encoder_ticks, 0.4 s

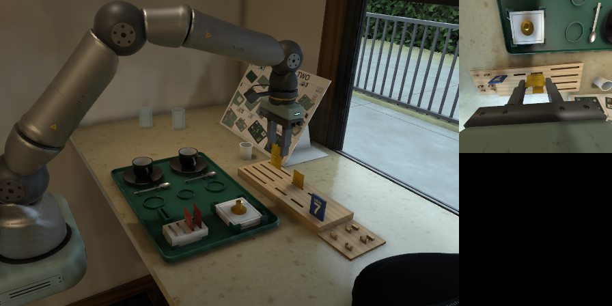R joints 21 32 10 75 -6 73 -12, 610 -145 163, 0 0 -100, -3 100 0, 41. Torso joints 521. Base. Camera 39 -835 566, 48 77 -43, 86 -51 3
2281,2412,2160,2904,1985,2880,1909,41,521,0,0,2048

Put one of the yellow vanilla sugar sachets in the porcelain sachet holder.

2342,2233,2152,3156,2014,2803,1857,35,521,0,0,2048
